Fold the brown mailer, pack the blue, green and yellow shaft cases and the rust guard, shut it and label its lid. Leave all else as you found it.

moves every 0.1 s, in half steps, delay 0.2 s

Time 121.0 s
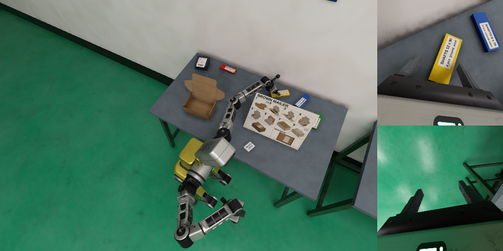C561 R541834280518598491544500590088e467787253 L652856521564576514522500402088e557831477

L518534502e518506491
L509526503e508500496
L504514501
hold
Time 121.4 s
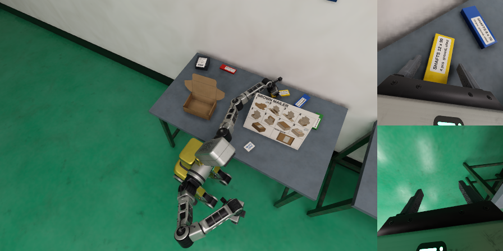C561 R541834280518598491544500590088e467788253 L657862518566575508512500401088e561833475

hold
L500500500498500499460
L500500500500500500460
L500500500500500500464
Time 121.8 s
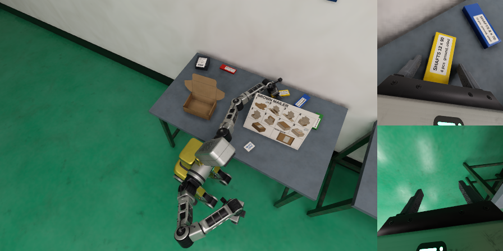C561 R541834280518598491543500590088e467787253 L658863518566575508512500401088e561832475

hold
hold
hold
L494472504
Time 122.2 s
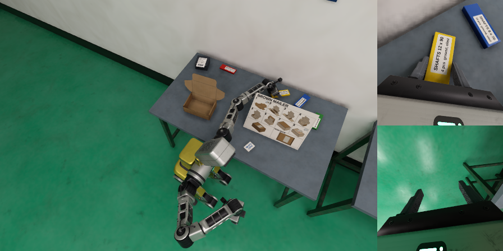C561 R541834280518598491544500590088e467787253 L658863518566575508512500401056e561832475

L484446509
L470440515
L456452525
L447460533
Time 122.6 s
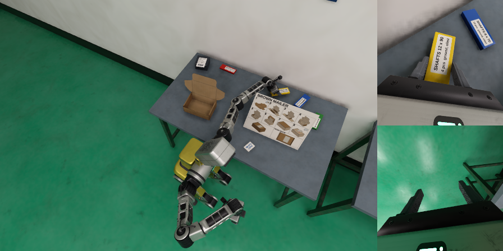C561 R541834280518598491544500590088e467787253 L655857520566575508512500401055e561831475

L452464528
L471476518
hold
hold
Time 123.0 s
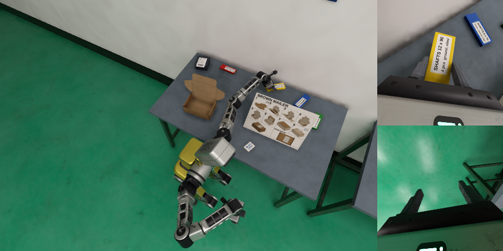C561 R541834280518598491544500590088e467787253 L645849526566575508512500401055e556830477

hold
L498498499
L498498499501500498500
R500498500 L498494499
R500490500e500490500 L500486500e504496499
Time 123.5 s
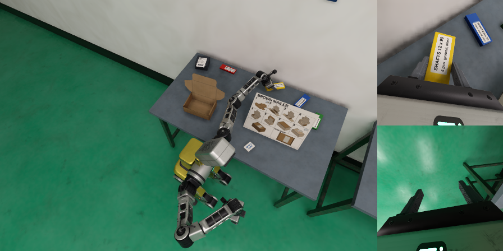C561 R541834280518598491543500590088e467787253 L645848526566575508512500401055e556830477

R498478499e500476500 L500476500e505482497
R498466499e500464500 L501466498e502466501
R500458500e500458500 L498456499e500458500
R500450500e499456502 L498446499e503452499
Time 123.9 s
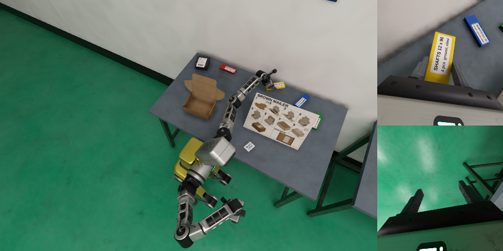C561 R541831280518598491543500590088e467785253 L645846526566574508512500401055e556828477

R500446500e499456502 L500444500e504452499
R498452499e500458500 L500450500e503456499
R498458499e500458500 L500456500e500458500
R501460498e500458500 L500456500e500458500
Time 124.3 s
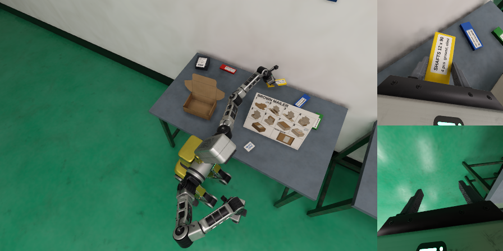C561 R541821280519598491543500590088e467776253 L645835526566574508512500401055e557818477

R501462498e500458500 L500458500e498458499
R500460500e500458500 L501456498e497458501
R498460499e500460500 L498456499e500458500
R498458499e500460500 L498454499e500460500
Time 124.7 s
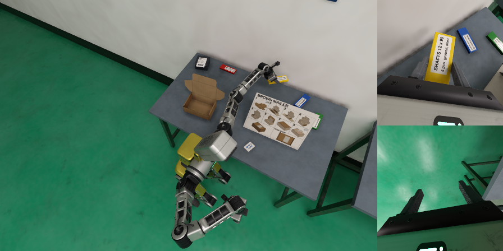C561 R542811280518598491543500590088e467766253 L645826526566574508512500401055e557809477

R500460500e500460500 L500458500e500460500
R500462500e500460500 L500460500e500460500
R500460500e500460500 L500458500e500460500
R498460499e500460500 L498458499e500460500
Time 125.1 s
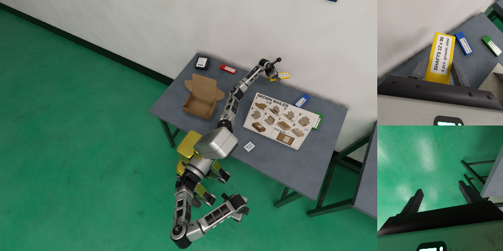C561 R541803280518598491543500590088e467758253 L645817526566574508512500401055e557800477

R498460499e500460500 L498456499e500460500
R500462500e500460500 L498458499e498460499
R500462500e500460500 L501458498e498460499
R501466498e501462498 L500464500e497462501
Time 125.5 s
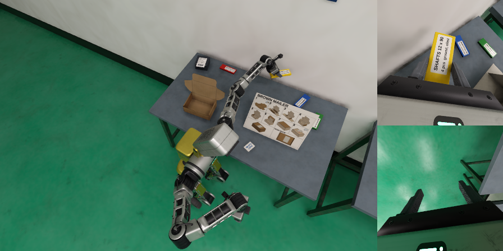C561 R541794280518598491543500590088e467749253 L645809526566574508512500401055e557792477

R499476497e499466497 L500474500e496468501
R498490499 L498486499
hold
hold
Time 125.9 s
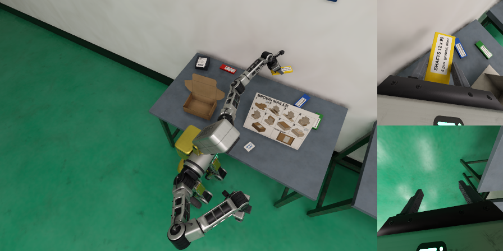C561 R541787280518598491543500590088e467741253 L645802526566574508512500401055e556784477

hold
hold
R501502485503526505460 L497490478500502500500
R499506472507554511460 L495480452500506500500
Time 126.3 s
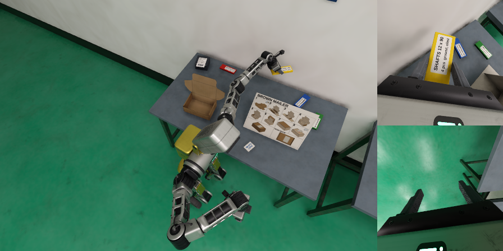C561 R541787280518598491544500590088e467740253 L645801526566574508512500401055e556783477

R498508470511566512460 L491468421501510498500
R496508475513568511460e513490506 L488462399500514500500
R497508478513570511473e511490506 L483460382502520501500e466514507
R500506481514570509500e508496503 L483458374502524501500e476514502
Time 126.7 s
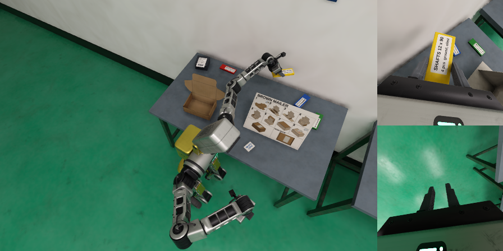C561 R541788276508599492574500567013e470740253 L643797514567574505507501400055e550785479

R499508483516570508500e502502501 L481460369500528500500e484510503
R499506483516568503500e496504499 L478464366500532500500e491506501
R501504484516568501500e491506495 L474472365502534501500e496506501
R503504484517570499500e487506494 L474480365500536500500e500504500
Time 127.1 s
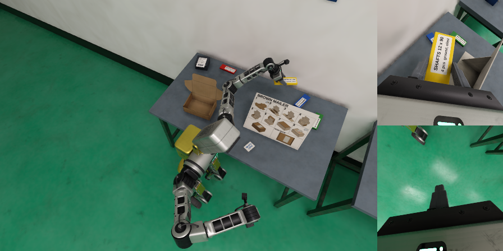C561 R541790272499600502598500521000e471739254 L639789487566575494489502401055e544788480

R505506485518570498500e481508494 L470488363499538502500e504504499
R505504485516570495500e477510494 L467494365499540502500e509504499
R506504483515570492500e470510494 L466498364500540500500e513502498
R508504484514570490500e468512494 L466502364500540500500e518500498
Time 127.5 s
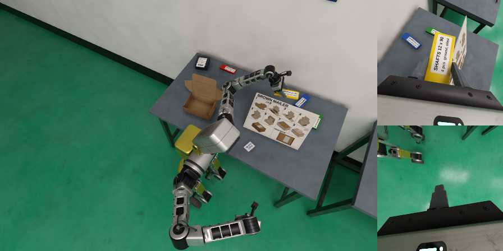C561 R542791268504599514595500469000e469740253 L633786457561576478463503407055e543789480

R508504482512568489500e467526487 L464506363499540502500e523496495
R507504479512568489500 L462512363499540502500e530492493
R508506477511570487500 L461514365500540500500e532490494
R510504478508570484500e463528492 L461516366498540499500e539488490
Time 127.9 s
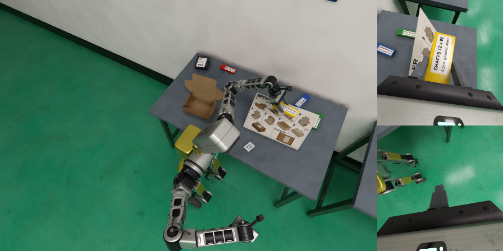C561 R544792264520596518567500426000e462744251 L625788428551577461438502422055e547789479

R508504475506570483500 L459516370497540501500e546484488
R509504473506570483500 L459514370497540501500e557480481
R507504473503570484500e476520496 L457514370497538501500
R506504475499570483500 L457512370497538501500
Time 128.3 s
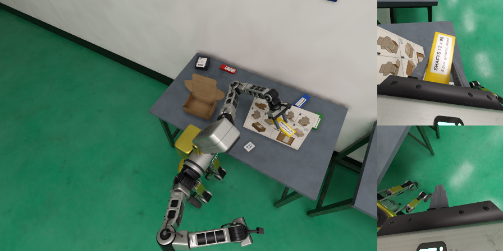C561 R546793259538592508521500402000e454749249 L617792400537577448418502443055e555786477

R505504472498570482500 L457512370496538499500
R502502469495568484500e498502499 L457510370496538499500
R502502469494568485500e511498498 L459510370496536499500
R501504466494566487500e521488501 L462510369496532501500
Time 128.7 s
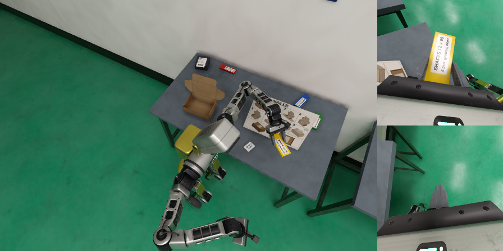C561 R547793253548586484470500405000e450751249 L607795372521576439405500468055e570780470

R499506464491562489500e526478504 L463508378496528501500
R499506466491554489500e530478506 L464506389496524499500
R499504478494534492500 L469504403496518499500
L474502420496512499500
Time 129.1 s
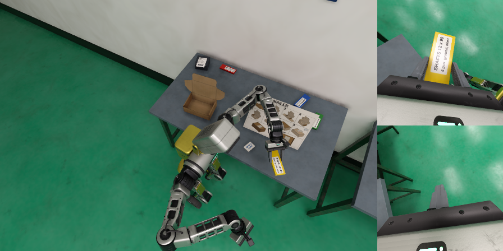C561 R547794246542580458430499429000e454749249 L598798345506575435400500491055e588773454

L482500439498508499500
L489500458498506499500
L497498478
hold
